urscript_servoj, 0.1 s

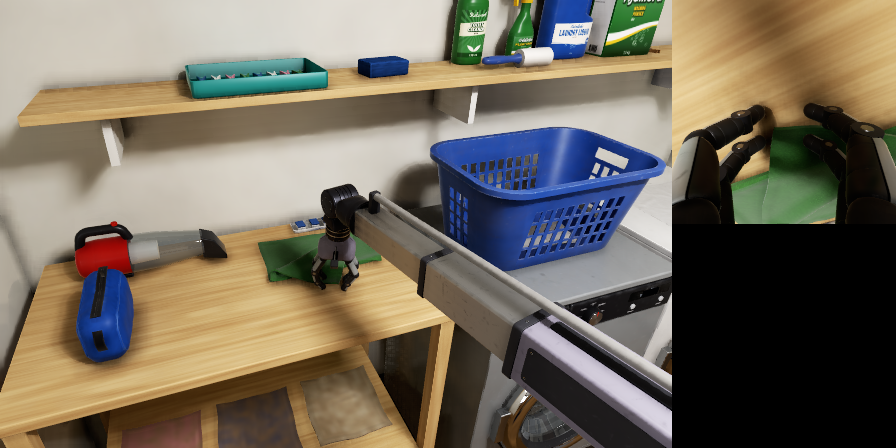R joints -12 178 198 0 -83 -55, 915 185 18, 11 2 -99, 38 92 6, 38, tips 18 -26 146, 18 28 147, -18 28 146, -18 -28 146. Torso joints 782. Camera 4 501 734, 82 -29 -49, -33 -94 0
servoj([-0.2110, 0.178, 0.198, -0.0022, -1.4546, -0.9648])
rq_move(179)
set_thumb([0.018, -0.026, 0.146])
set_index([0.018, 0.028, 0.147])
set_middle([-0.018, 0.028, 0.146])
set_ring([-0.018, -0.028, 0.146])
set_torso([0.782])

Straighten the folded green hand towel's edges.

servoj([-0.2105, 0.190, 0.209, -0.0010, -1.5507, -0.9654])
rq_move(176)
set_thumb([0.018, -0.027, 0.147])
